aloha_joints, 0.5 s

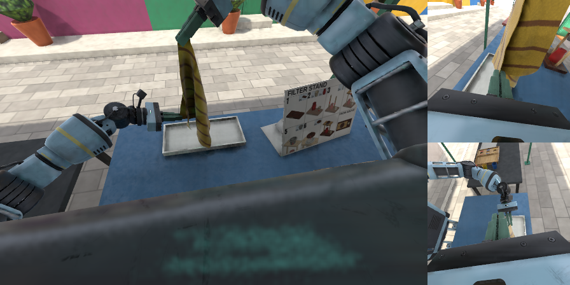R joints 111 20 -70 66 126 -81 129, 539 0 452, -15 75 -64, 98 20 0, 2. L joints 70 37 -66 82 -53 43 -73, 555 62 177, 16 -93 -34, -99 -17 -2, 2. Torso joints 486. Base. Camera 125 -12 597, 56 -9 -83, -16 -99 0
[1.225, 0.642, -1.156, 1.424, -0.930, 0.750, -1.277, 0.02, 1.937, 0.352, -1.224, 1.147, 2.196, -1.410, 2.255, 0.02, 0.486, 0.000, 0.000, 0.000]

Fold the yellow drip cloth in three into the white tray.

[1.362, 0.683, -1.247, 1.490, -1.044, 0.734, -1.097, 0.00, 1.982, 0.325, -1.251, 1.072, 2.152, -1.508, 1.964, 0.00, 0.486, 0.000, 0.000, 0.000]
